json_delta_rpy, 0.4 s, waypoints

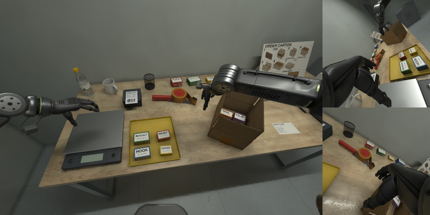R 541 -200 1108, -13 8 -99, 97 -18 -14, 67, tips 13 -1 105, 17 79 105, 3 79 105, -11 80 102, -23 80 90. L 439 301 1131, 15 -21 -97, -56 79 -26, 81, tips 12 10 103, 18 -89 104, 3 -90 105, -10 -90 102, -23 -88 86. Base. Head 0 49. Camera 132 1 1538, 66 0 -75, 0 -100 0

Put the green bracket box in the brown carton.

{"right": {"position": {"x": -37.8, "y": 156.8, "z": -47.0}, "rotation": {"roll": 6.2, "pitch": -0.8, "yaw": 9.9}, "thumb": {"thumb_x": 0.1, "thumb_y": -0.7, "thumb_z": -0.1}, "index": {"index_x": 0.0, "index_y": 0.3, "index_z": -0.1}, "middle": {"middle_x": 0.0, "middle_y": 0.1, "middle_z": 0.0}, "ring": {"ring_x": 0.0, "ring_y": 0.2, "ring_z": 0.0}, "little": {"little_x": -0.1, "little_y": 0.1, "little_z": -0.5}}, "left": {"position": {"x": 0.0, "y": 0.3, "z": -0.2}, "thumb": {"thumb_x": 0.0, "thumb_y": 0.1, "thumb_z": 0.1}, "index": {"index_x": 0.0, "index_y": -0.3, "index_z": 0.3}, "middle": {"middle_x": 0.1, "middle_y": -0.4, "middle_z": 0.1}, "ring": {"ring_x": 0.0, "ring_y": 0.7, "ring_z": 0.9}, "little": {"little_x": -0.5, "little_y": -0.1, "little_z": 0.2}}, "head": {"pan": -0.1, "tilt": 0.0}}
